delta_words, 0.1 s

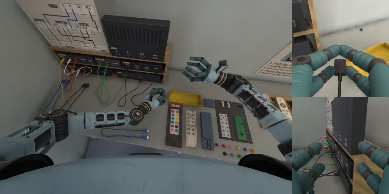R 205 423 410, -90 -9 43, 44 0 90, 49, tips 19 -33 131, 19 33 131, -19 33 131, -19 -33 131. L 89 575 356, 62 23 75, 77 0 -64, 0, tips 19 4 129, 19 -6 130, -19 -15 130, -19 15 130. Base. Head 0 60. Camera 1492, 0 87 49, 100 0 0

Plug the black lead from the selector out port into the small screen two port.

R right 0 open 1t500500500i500500500m500500500r500500500 L left 18 up 51 away 9 tipaway 1 ccw 8 tipright 1 open 1t500481488i500530479m500532481r500468481 B500500500
